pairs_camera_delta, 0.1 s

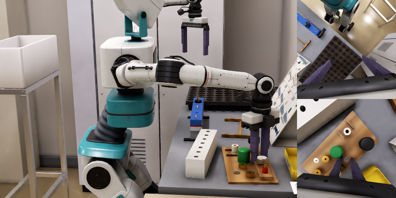R 370 200 1546, 3 97 26, 84 -16 51, 32. L 227 -233 2259, 3 97 25, -65 -17 74, 128. Base. Camera 615, -3 -97 -25

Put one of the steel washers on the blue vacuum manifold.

R: position x=+0 y=+0 z=+0 grip=-32 | L: position x=+0 y=+0 z=+0 | base forward=+0 left=+0 turn_left=+0.0
